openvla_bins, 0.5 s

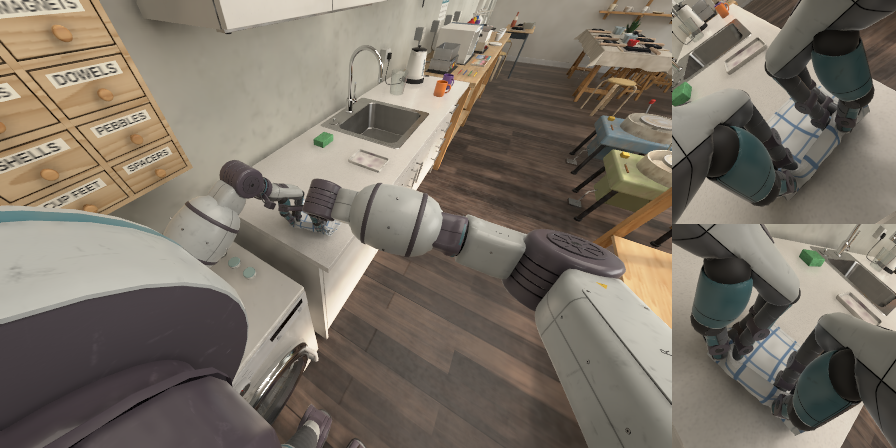R -58 2 770, -6 66 75, 5 -75 66, 0, tips 21 46 153, 31 63 155, 6 61 153. L -145 -22 792, 4 69 73, -64 58 -51, 0, tips 21 -45 154, 31 -62 155, 6 -62 153. Head 33 49. Camera 1534, 0 -66 -75

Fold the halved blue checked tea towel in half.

124 141 124 128 128 128 2 125 102 140 130 153 137 127 140 133 123 141 124 128 128 128 0 125 154 139 130 102 137 127 117 132 128 128
